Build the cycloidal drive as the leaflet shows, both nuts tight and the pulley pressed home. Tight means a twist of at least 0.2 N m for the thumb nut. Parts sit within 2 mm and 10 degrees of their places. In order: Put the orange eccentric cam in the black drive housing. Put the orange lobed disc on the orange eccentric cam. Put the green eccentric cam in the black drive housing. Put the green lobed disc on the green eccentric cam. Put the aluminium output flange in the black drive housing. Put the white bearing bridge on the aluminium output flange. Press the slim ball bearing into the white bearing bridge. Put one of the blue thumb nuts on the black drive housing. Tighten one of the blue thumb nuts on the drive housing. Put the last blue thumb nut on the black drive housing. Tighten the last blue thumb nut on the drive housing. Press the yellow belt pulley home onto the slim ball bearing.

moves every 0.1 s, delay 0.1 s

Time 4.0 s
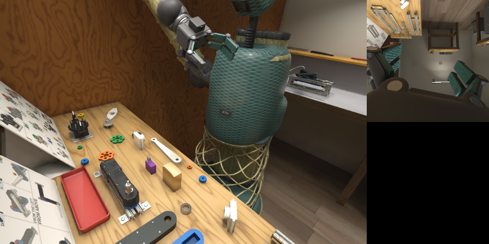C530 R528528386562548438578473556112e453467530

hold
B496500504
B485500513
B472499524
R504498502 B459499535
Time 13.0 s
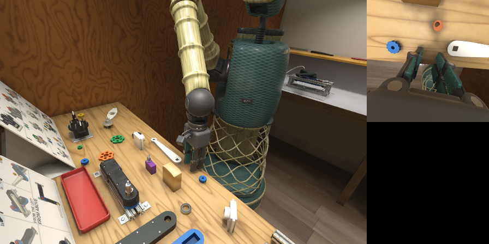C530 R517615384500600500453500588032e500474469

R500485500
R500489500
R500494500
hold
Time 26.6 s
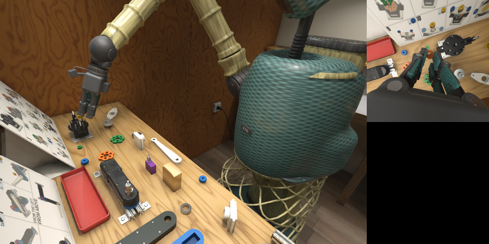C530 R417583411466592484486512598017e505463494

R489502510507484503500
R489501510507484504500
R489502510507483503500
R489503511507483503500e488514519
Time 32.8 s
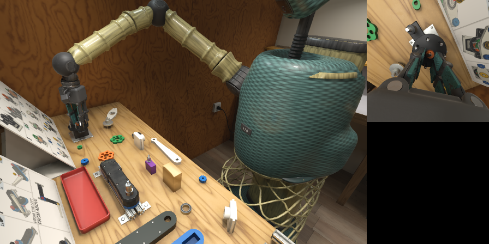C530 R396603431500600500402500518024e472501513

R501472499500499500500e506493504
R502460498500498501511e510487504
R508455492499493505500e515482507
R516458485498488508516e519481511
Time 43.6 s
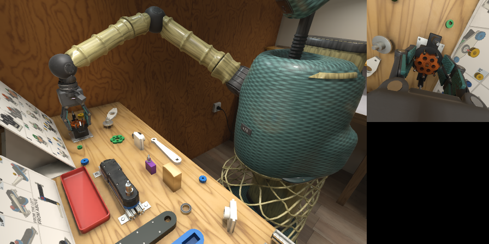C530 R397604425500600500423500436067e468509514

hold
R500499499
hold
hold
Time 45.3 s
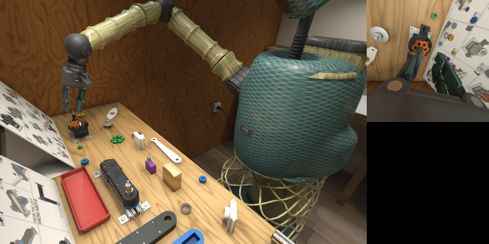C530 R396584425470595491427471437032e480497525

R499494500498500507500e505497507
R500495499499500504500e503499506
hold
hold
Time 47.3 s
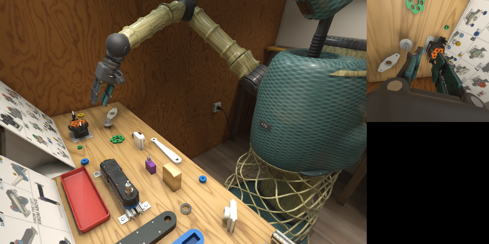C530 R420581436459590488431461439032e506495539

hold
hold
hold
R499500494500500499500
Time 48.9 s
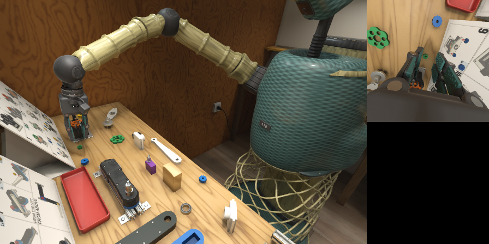C530 R409601400493600497418492444032e485511493

R500514499502501497500e494513494
R500506500501501499500e496508499
R500502501e499502500
hold
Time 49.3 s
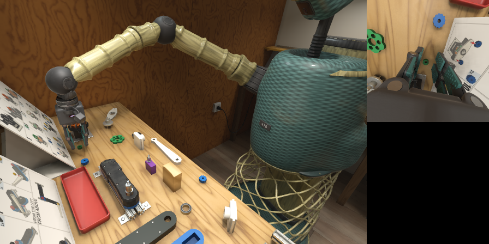C530 R409608399500600500416500445032e482518489

hold
hold
hold
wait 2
R500501499500501500500
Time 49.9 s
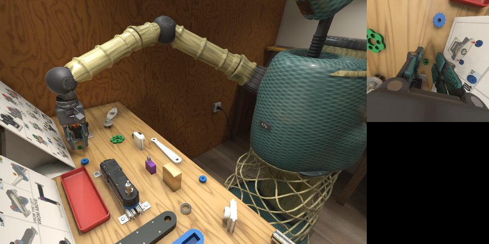C530 R409608400500600500416500445032e482518489

R499503499500503500496
R499506500500507500500
R498508500500510500497
R498510500500509500500
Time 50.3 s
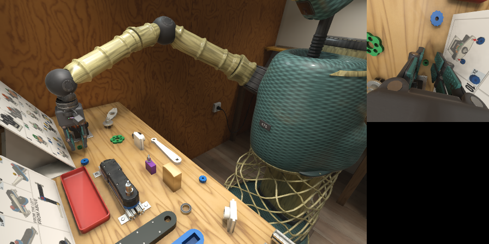C530 R408610400500600500413500451026e481518488

R499511499500507500500
R500510500500505500500
R500508500
R500505500
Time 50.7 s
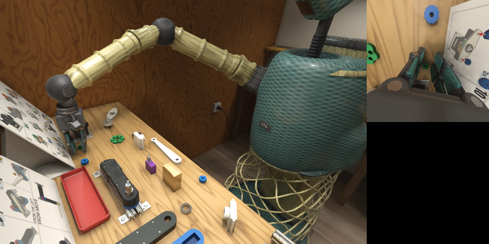C530 R407614399500600500408500460026e481519486

hold
hold
R501499500500500500474
hold
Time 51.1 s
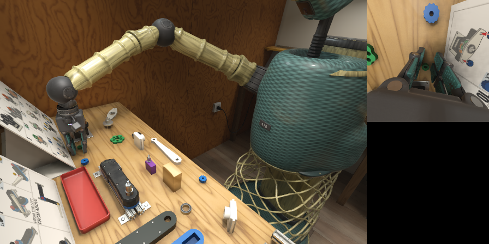C530 R407615399500600500408500460026e481520486

R500500500
hold
hold
hold
R500494500
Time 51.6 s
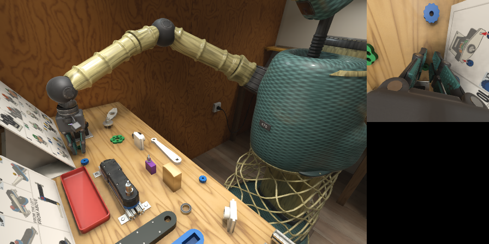C530 R407615399500600501408500460017e481520486

R500487500
R501483500499505501500
R501483499499512502500
R500484499499516503500e505489503
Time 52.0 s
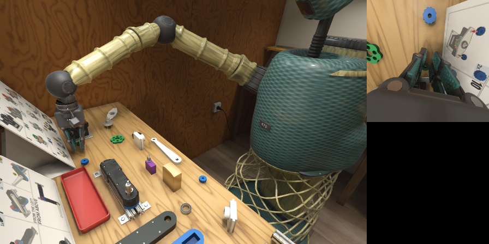C530 R407610400499600500406499465017e482517487

R499484499498517504500e506487504
R499483500498518504500e508484503
R501483500497518504500
R500483500497518504500
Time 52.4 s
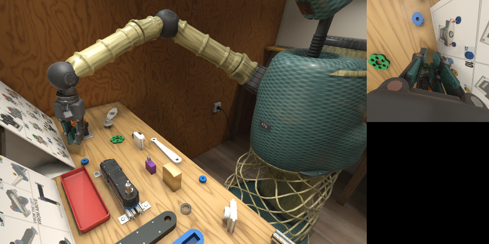C530 R407603399494600498401494491017e485511488

R500483500497518504500
R500484500496518504500
R500484500496517504500
R499483501496517504500
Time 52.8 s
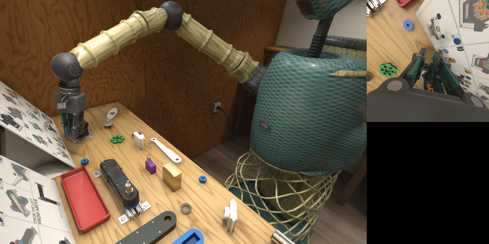C530 R407596400487599495403488519017e489504489

R499484501495518504500
R499484502495518504500e510485504
R499483502495517504500
R498484503495517503500
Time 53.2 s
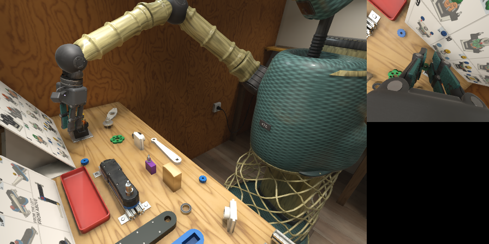C530 R407590400479598493412485545017e493497490

R498484504494518503500
R498485505494518503500
R497484506494517502500
R497485507494517501500
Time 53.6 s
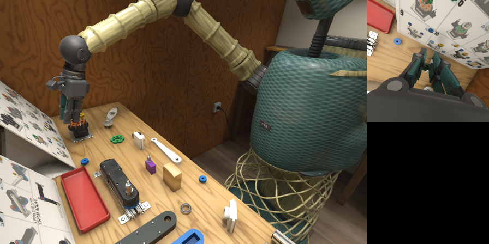C530 R406583402473596491428486568017e498490490

R496487508494518500500e508491503
R496488509495518500500e506493503
R495488510495518499500e506493502
R495490511495518498500
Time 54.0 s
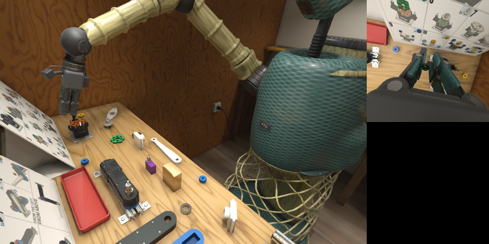C530 R404577406470595490448493585017e502486491

R494491513495518498500
R494493514495517497500
R494495514496517495500
R494499514497518494500
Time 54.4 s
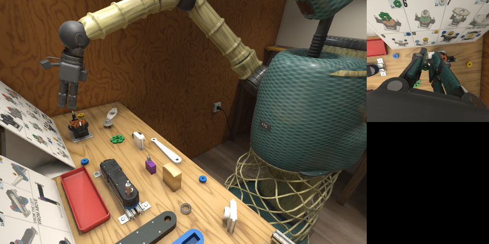C530 R401574412472596490473502596017e504483492

R493500513497518495500
R494501514498518495500
R494502514498517494500e495506500
R495505513498517494500
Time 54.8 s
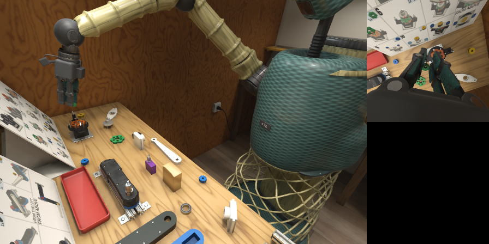C530 R398574418478597493500507600017e503484491

R494507514498518494500
R495507512499518494500
R496508511499518494500
R496510510500518495500
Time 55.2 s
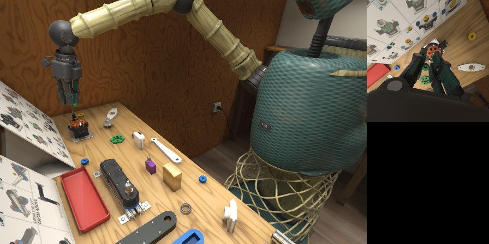C530 R396577423486599496527508596017e501487489

R496511510500518495500
R497512508500517495500
R498514507500518495500e493510495
R498514506500518496500
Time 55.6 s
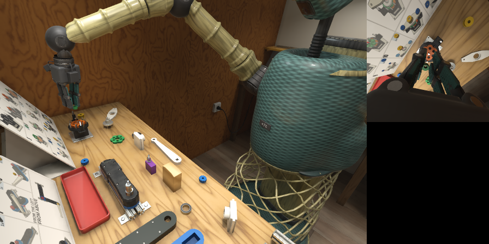C530 R394582427493600498552505585017e498490486

R499514506501517496500
R499512503501515497500
R500510501501513498500
R501507501500509499500
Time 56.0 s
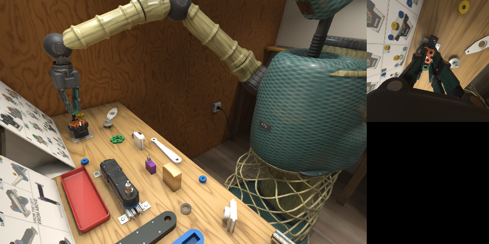C530 R393588429499600500572501570017e496493483

R501504500500504499500
R500501500500502500500
R500501499500502500500
hold
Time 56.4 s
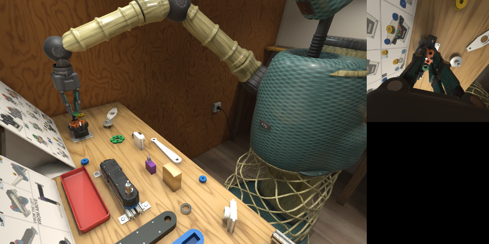C530 R393590430500600500576500565017e495494481

hold
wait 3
R499504501
R499509502
R499515503500501500500
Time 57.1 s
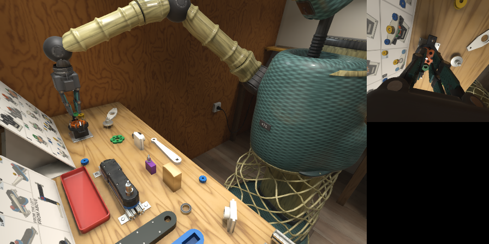C530 R393591430500600500577500564017e495495481

R499516502
R499513501
R500509500
R501506499
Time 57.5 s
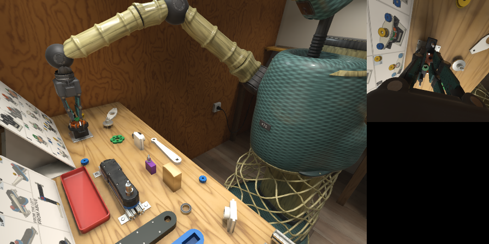C530 R393597431500600500577500563017e494497481

R501504499
hold
hold
hold
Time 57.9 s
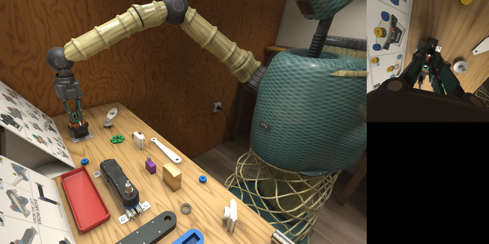C530 R393599431500600500577500563017e493498480

hold
R500502500
R500504500
R500505500
R500504500
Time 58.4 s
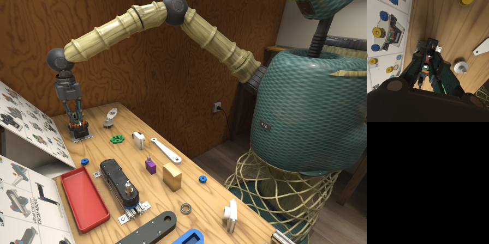C530 R393600431500600500577500563017e493498480

R501504500
hold
hold
R500502500501500500510
R500500500501500500507
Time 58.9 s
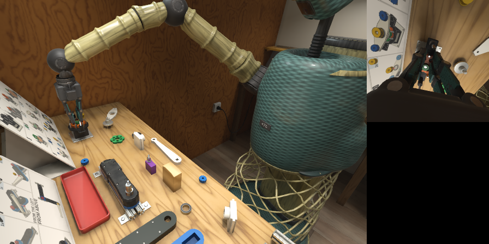C530 R393600431500600500577500563017e493498480

hold
hold
hold
hold
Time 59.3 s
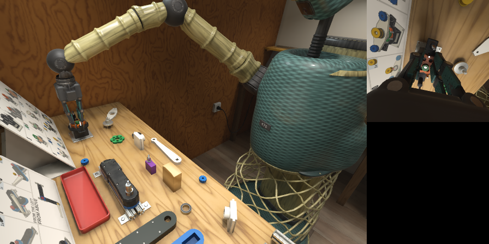C530 R393600431500600500577500563024e493498480

hold
hold
R501494499e500500505
R501487499500500500503e502497505
R501476500
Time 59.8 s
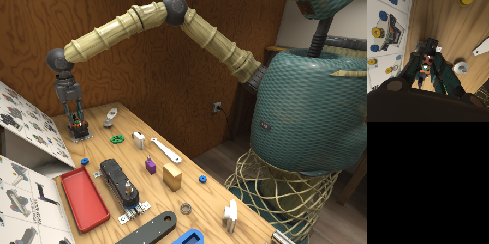C530 R393599431500600500577500563024e493498481

R504468499499501502513
R517468497497504507500
R531472495496506512512
R539482492495506515500
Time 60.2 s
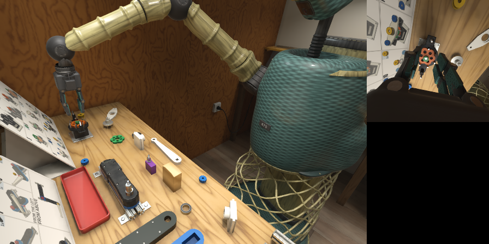C530 R395589430495600498579505561039e499490483

R541493489494506515514
R542506488494506511500e537466499
R543514488495506506509
R542520489498506497500
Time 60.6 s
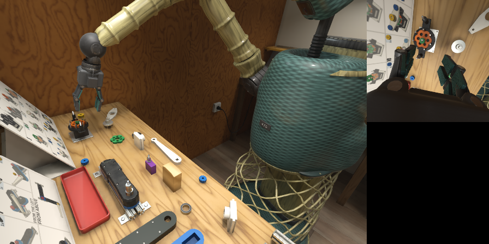C530 R413585426474596492581526552063e517471484

R540524491502506489500
R535529495504506485500
R530532498504506485500e486512491
R521531499504506487500e482515493
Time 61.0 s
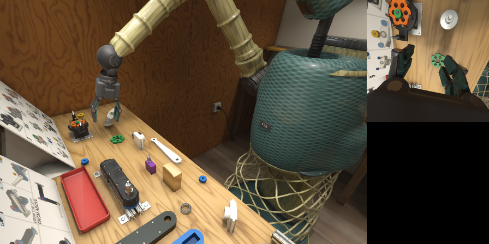C530 R430595422484599495588517544070e521468478

R513529500503505490500e482516493
R506521500502503493500e487513494
R502512500501501496500
R501505500
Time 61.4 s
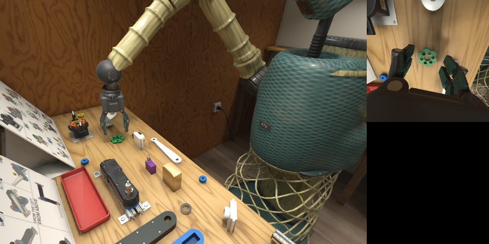C530 R437607422498600500592502538070e515474475

R501503500
hold
hold
hold
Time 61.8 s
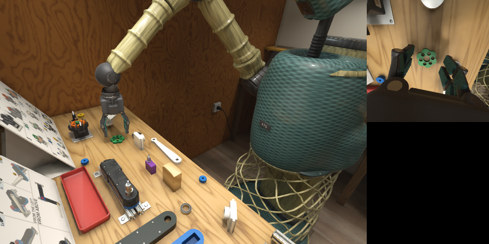C530 R437609422500600500592500538070e514475475

R500503500
R500508500500501500500
R500513500
R500516500
R501513500
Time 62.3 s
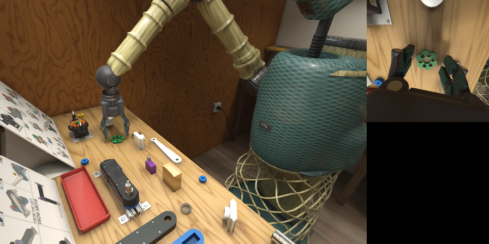C530 R437612422500600500593500538070e512476474

R501509500
hold
R500501499
R500500499500500500460
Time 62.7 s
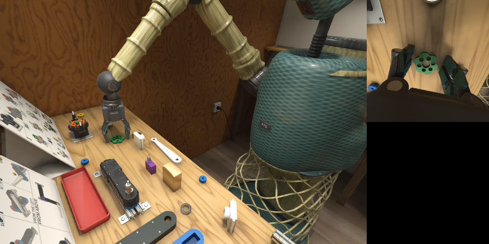C530 R437616423500600500593500538070e511478472

R500500500500500500460
R500499500500500500460
R500499500500500500460
R500500500500500500490
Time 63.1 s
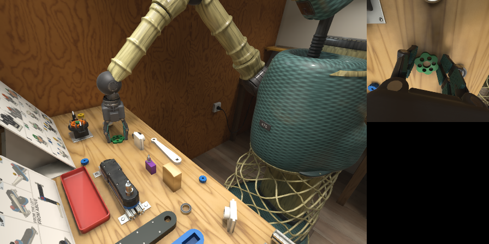C530 R437616422500600500593500538056e511478472

R500500500500500500490
R500500500500500500490
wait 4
R501493500
R500484500
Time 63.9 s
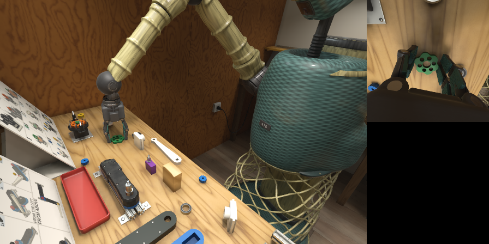C530 R437616423500600500593500538056e511478472

R496471501499501504500e513486509
R490462502497502508500
R481456504495503513500
R473455506494504516500
